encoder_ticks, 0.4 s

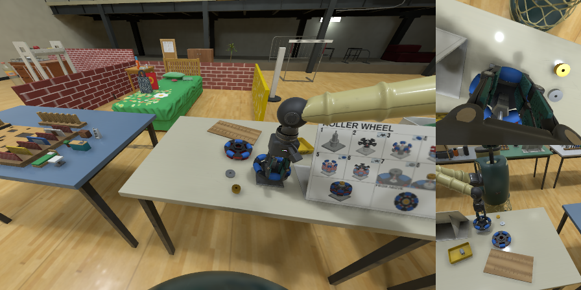R joints 150 49 40 133 -62 -70 70, 518 -219 89, 0 0 -100, 15 99 0, 39. Torso joints 429. Base. Camera 137 -1 492, 80 -1 -60, -1 -100 0
3758,2610,2502,3556,1347,1255,2846,39,429,0,0,2048

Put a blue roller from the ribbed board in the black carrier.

3755,2610,2497,3558,1342,1260,2847,26,429,0,0,2048
